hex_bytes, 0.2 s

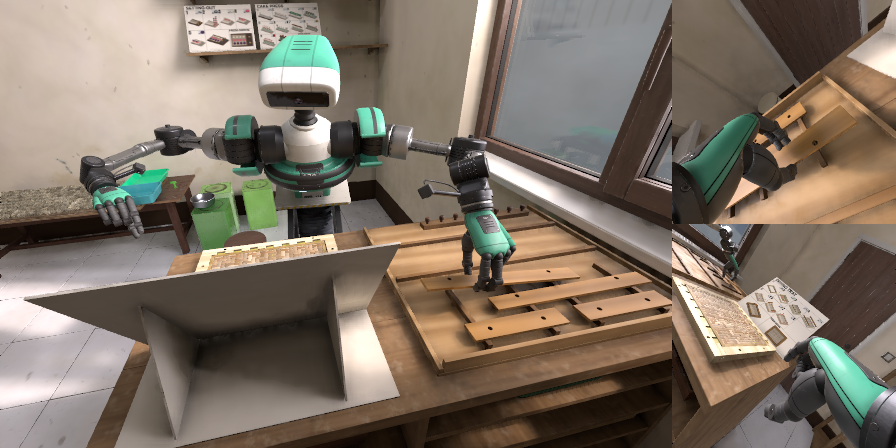R -510 363 642, 35 88 -33, 63 -48 -60, 50, tips 15 2 124, 15 91 125, 6 44 74, -9 40 66, -21 40 59. L 267 414 483, 0 100 0, -19 0 98, 29, tips 15 -25 124, 23 -68 125, 6 -69 125, -10 -43 56, -22 -42 51. Base. Camera 476, -2 49 87, 100 4 0

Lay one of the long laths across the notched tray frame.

8008008008008008007A580080080080080080080080080080080080080080080080180E7D48047C4800DA97FF81480D800800800800800800800800800800800800800800800
